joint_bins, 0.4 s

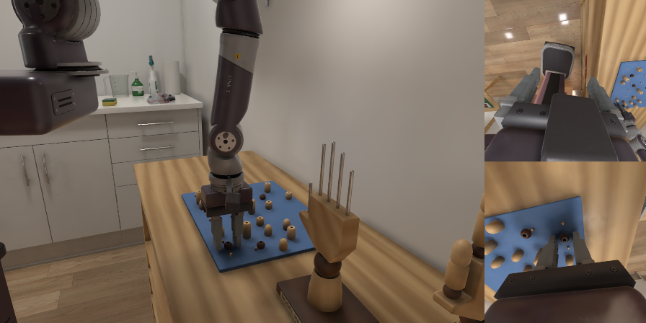R joints 94 53 42 94 -1 -8 -109, 40 -463 26, 0 1 -100, -27 96 1, 31. L joints -39 22 23 103 0 32 39, 347 -48 276, 0 0 -100, 0 -100 0, 94. Torso joints 832. Base. Camera -555 -450 394, 95 -7 -31, -8 -100 0

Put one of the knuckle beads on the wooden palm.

128 128 128 128 128 129 128 1 128 128 128 128 128 128 128 255 128 128 128 128
